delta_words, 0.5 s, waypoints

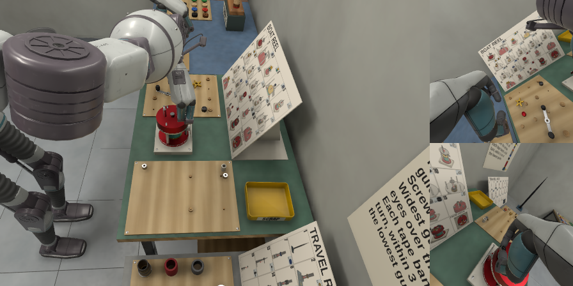R -44 622 594, 1 100 1, 24 1 -97, 0, tips 24 43 132, 27 73 134, 9 53 85. L -102 539 903, 0 100 0, -100 0 -7, 13, tips 24 -35 134, 26 -81 135, 9 -54 93. Base. Camera 728, 6 78 62, 100 -8 0

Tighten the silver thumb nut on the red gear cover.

R near 1 cw 7 open 3t501497501i500501500m500500503 L down 1 near 1 tipaway 0 open 1t500501500i500499500m500500499 B500500500
